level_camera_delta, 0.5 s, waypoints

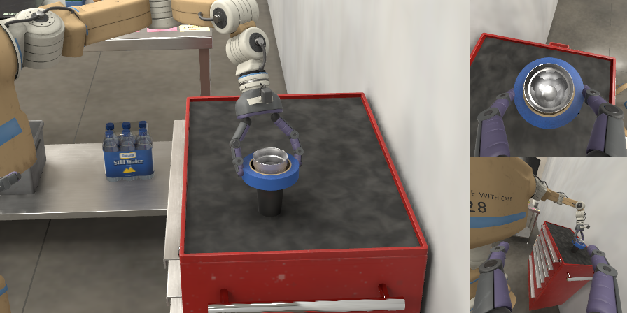R -389 597 957, 28 16 95, 91 -35 -21, 126, tips 0 -74 146, 0 74 147. L 56 775 1323, 17 82 -54, -95 0 -30, 102, tips 0 60 147, 0 -59 147. Camera 880, -1 50 87, 100 1 0

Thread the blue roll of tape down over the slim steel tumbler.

R500500500500500500500 L498564504500500500485t500472500i500543496
